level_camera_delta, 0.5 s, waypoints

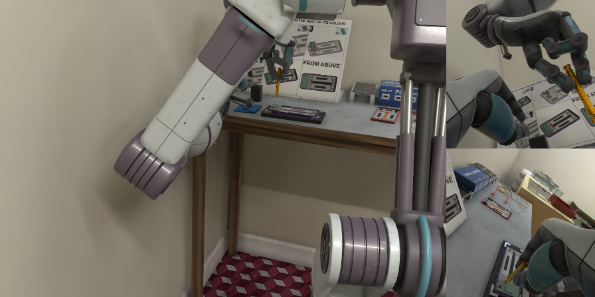R 182 314 1440, 6 100 -7, 88 -9 -46, 0, tips 21 46 153, 24 69 155, 9 56 79. L 96 348 1527, 44 36 82, 4 91 -42, 0, tips 22 -45 154, 25 -71 155, 9 -55 93. Base. Camera 1254, 1 37 93, 100 -3 0

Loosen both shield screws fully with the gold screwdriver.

R501503501500504500500t503509497i501492497m500500501 L500500500500500500501t500500500i500500501m500499500 B500500500
